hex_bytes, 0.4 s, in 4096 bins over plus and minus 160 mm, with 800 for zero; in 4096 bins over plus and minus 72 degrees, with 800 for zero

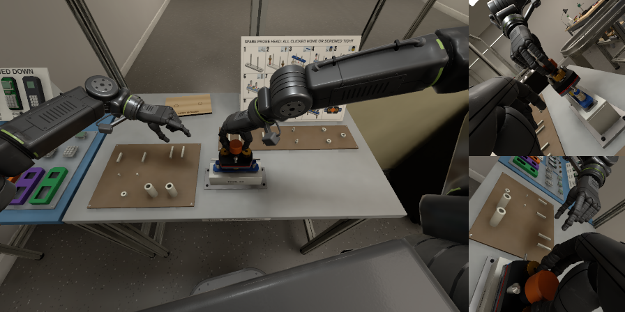R 4 375 308, 0 100 -1, -93 1 36, 26, tips 8 20 104, 21 58 105, 5 59 105, -8 33 50, -17 32 46. L -164 401 364, 43 90 -6, -89 43 12, 46, tips 12 1 103, 13 -79 103, 5 -36 62, -8 -33 55, -18 -32 50. Base. Head -13 53. Camera 534, 0 80 59, 100 0 0

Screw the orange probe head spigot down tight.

7F580880B7FC7F78C1DEC8008008008008008008008008008008008008008008008008008008008008006F2800800800800800800800800800800800800800800800800800800800800
